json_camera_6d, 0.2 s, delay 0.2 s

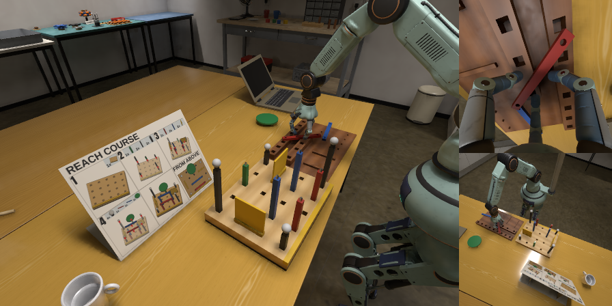R 334 -90 1141, 1 81 59, -13 -58 80, 48, tips 0 -32 146, 28 16 147, -28 16 147. Base. Camera 1373, -1 -81 -58
{"arm": {"position": [0.334, -0.090, 1.141], "rotation": [-0.991, 0.085, -0.104, -0.134, -0.581, 0.803], "gripper": 0.048, "thumb": [0.000, -0.032, 0.146], "index": [0.028, 0.016, 0.147], "middle": [-0.028, 0.016, 0.147]}, "base": [0.000, 0.000, 0.000]}

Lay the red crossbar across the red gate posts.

{"arm": {"position": [0.334, -0.086, 1.148], "rotation": [-0.992, 0.082, -0.099, -0.128, -0.582, 0.803], "gripper": 0.048, "thumb": [0.000, -0.032, 0.146], "index": [0.028, 0.016, 0.147], "middle": [-0.028, 0.016, 0.147]}, "base": [0.000, 0.000, 0.000]}
